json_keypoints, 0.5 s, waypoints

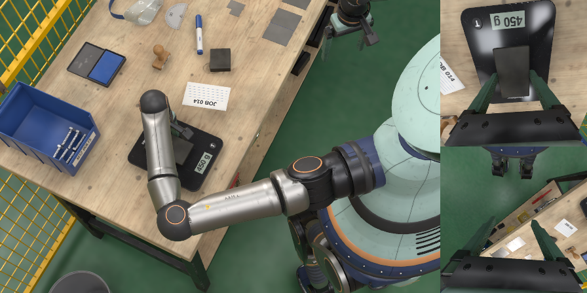R 347 30 239, 0 0 -100, 0 100 0, 80. L 346 500 35, -1 0 -100, -71 70 0, 70. Camera -310 489 1391, 41 -8 -91, -31 -95 -6
{"right": {"points": [346.7, 30.4, 358.9, 346.6, -19.7, 238.9, 346.6, 80.3, 238.9]}, "left": {"points": [346.9, 500.7, 155.2, 313.9, 531.9, 35.4, 377.8, 468.9, 35.0]}}

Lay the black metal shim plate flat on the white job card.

{"right": {"points": [346.3, 29.7, 359.4, 346.3, -20.3, 239.4, 346.3, 79.7, 239.4]}, "left": {"points": [347.5, 500.2, 197.4, 319.0, 528.1, 77.4, 375.8, 472.1, 77.4]}}
